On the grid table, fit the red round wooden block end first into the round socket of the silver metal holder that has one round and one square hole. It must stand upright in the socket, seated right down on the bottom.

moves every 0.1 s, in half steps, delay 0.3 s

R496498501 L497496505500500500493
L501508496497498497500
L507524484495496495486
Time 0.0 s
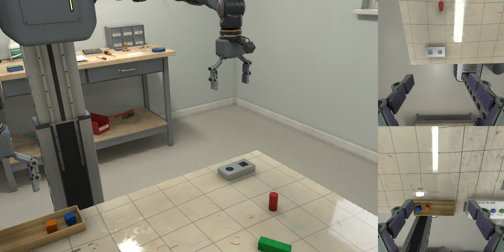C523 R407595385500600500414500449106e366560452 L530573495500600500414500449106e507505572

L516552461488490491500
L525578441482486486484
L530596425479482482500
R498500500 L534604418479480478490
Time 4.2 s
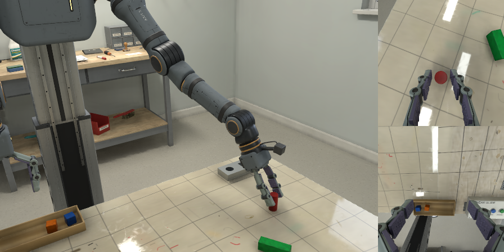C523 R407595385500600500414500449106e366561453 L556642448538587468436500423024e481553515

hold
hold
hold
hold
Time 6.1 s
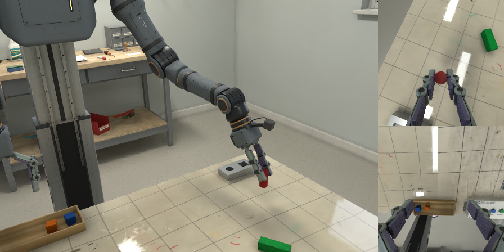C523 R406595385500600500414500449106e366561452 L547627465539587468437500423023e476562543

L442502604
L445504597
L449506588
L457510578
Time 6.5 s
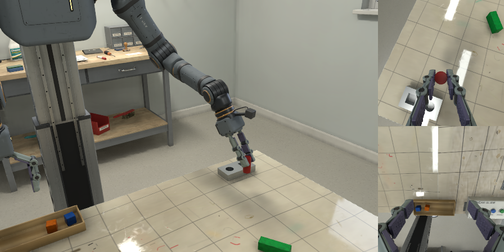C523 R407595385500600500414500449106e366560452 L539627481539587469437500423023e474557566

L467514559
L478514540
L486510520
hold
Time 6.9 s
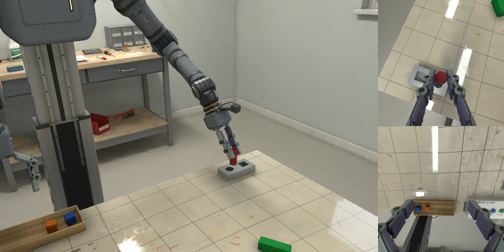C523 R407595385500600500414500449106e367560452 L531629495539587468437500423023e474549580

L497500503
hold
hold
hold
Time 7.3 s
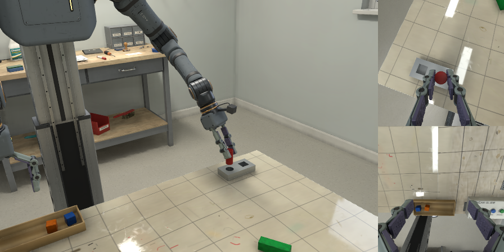C523 R407595385500600500414500449106e367560452 L530631497539587469437500423023e474548582

hold
L498498500
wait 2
L500508500
L500516498
L500522498
L498520500
L499516502
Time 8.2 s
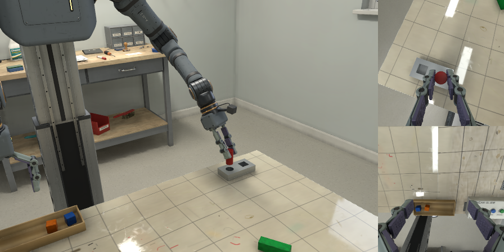C523 R407595385500600500414500449106e367560452 L530632497538587469437500423023e473549581

L499516502
L498518500
L496522501
L497522503
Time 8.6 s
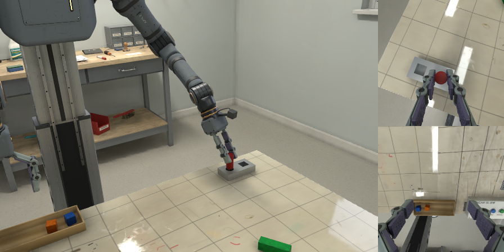C523 R407595385500600500414500449106e367560452 L530636497538587469437500423023e471552579

L496520501
L498512500
hold
hold
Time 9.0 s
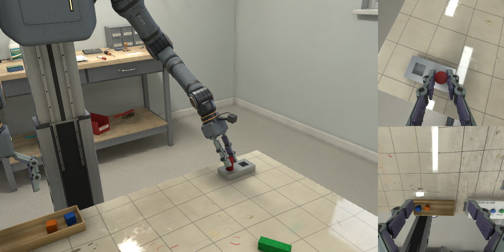C523 R407595385500600500414500449106e367560452 L530640497538587469437500423023e468554577

hold
L499500502500500500540
L499500502500500500540
L499500502500500500540
L499500502500500500540
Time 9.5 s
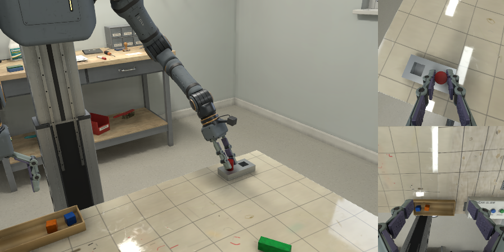C523 R407595385500600500414500449106e367560452 L530641497539587468437500423023e468555576

L498498500500500500536
hold
hold
hold
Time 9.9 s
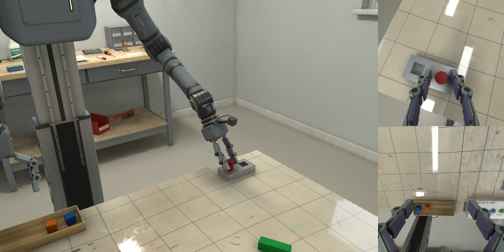C523 R407595385500600500414500449106e367560452 L530641497538587468437500423054e468555576

L496490501
L496478501
L495458505
L492438508
L489420513
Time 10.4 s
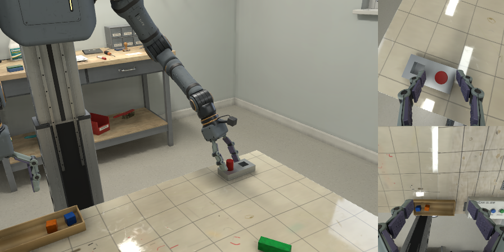C523 R407595385500600500414500449106e367560452 L530640497538587469437500423066e468554577

L486408518
L484410518
L481424515
L483446508
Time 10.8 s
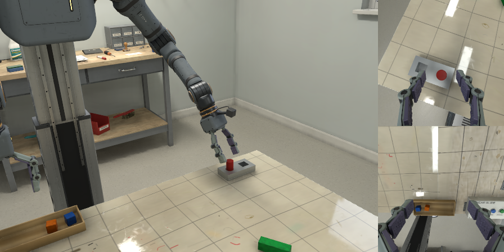C523 R407595385500600500414500449106e367560452 L529630499539587469437500423066e476544584

hold
L494486501
hold
hold
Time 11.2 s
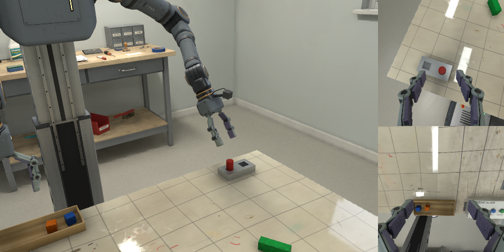C523 R407595385500600500414500449106e367560452 L526618501539587468437500423065e489527588

hold
hold
hold
hold
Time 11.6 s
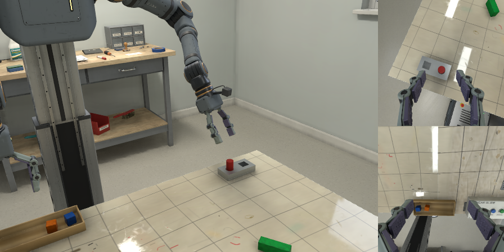C523 R407595385500600500414500449106e367560452 L526617501538587469437500423065e489526587

hold
hold
hold
hold
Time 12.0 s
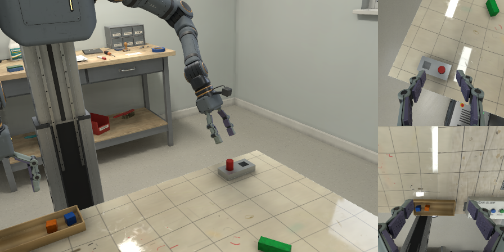C523 R407595385500600500414500449106e367560452 L526617501538587469437500423065e489526587

hold
hold
hold
hold
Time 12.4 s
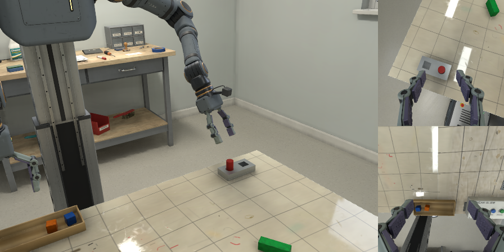C523 R407595385500600500414500449106e367560452 L526617501538587469437500423065e489526587

done
